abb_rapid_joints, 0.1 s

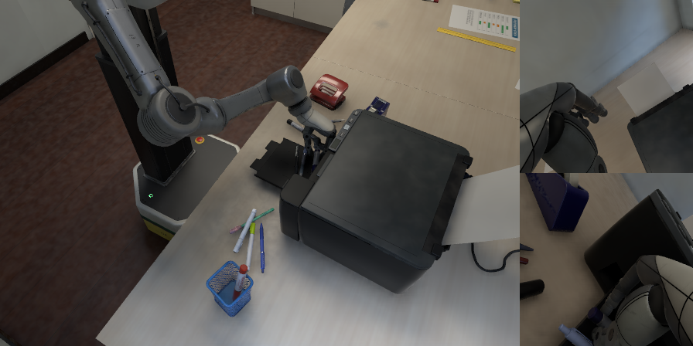R joints 45 29 -84 95 6 -73 74, 600 -63 50, 8 -25 -97, 97 25 1, 7, tips 16 34 134, 17 69 135, 7 47 80, -11 43 71. L joints 103 37 -66 78 -108 88 -118, 674 -23 564, 0 0 -100, -100 0 0, 104, tips 9 10 133, 25 -112 135, 6 -113 135, -11 -113 131. Torso joints 829. Camera 777 -737 829, -29 54 -79, 88 48 0
T_ROB_R: MoveAbsJ [44.7,28.6,-84.1,94.5,6.0,-73.2,74.0], vmax, fine, tool0;
T_ROB_R: g_MoveTo 7.3;
T_ROB_R: Set_thumb [15.9,34.5,134.2];
T_ROB_R: Set_index [16.6,68.5,135.3];
T_ROB_R: Set_middle [6.9,47.4,79.7];
T_ROB_R: Set_ring [-11.1,43.1,71.1];
T_ROB_L: MoveAbsJ [103.1,37.2,-66.2,78.2,-107.9,87.6,-117.8], vmax, fine, tool0;
T_ROB_L: g_MoveTo 103.7;
T_ROB_L: Set_thumb [8.8,9.9,133.1];
T_ROB_L: Set_index [24.9,-112.5,134.8];
T_ROB_L: Set_middle [6.5,-112.6,135.3];
T_ROB_L: Set_ring [-11.4,-113.1,131.3];
Set_torso [829.3];

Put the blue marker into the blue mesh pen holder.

T_ROB_R: MoveAbsJ [44.4,28.6,-84.2,94.7,5.5,-73.3,74.3], vmax, fine, tool0;
T_ROB_R: g_MoveTo 2.5;
T_ROB_R: Set_thumb [16.2,37.9,134.3];
T_ROB_R: Set_index [16.6,63.9,135.3];
T_ROB_R: Set_middle [6.8,47.6,79.0];
T_ROB_R: Set_ring [-11.1,43.0,70.6];
T_ROB_L: MoveAbsJ [103.2,37.2,-66.2,78.2,-107.9,87.6,-117.8], vmax, fine, tool0;
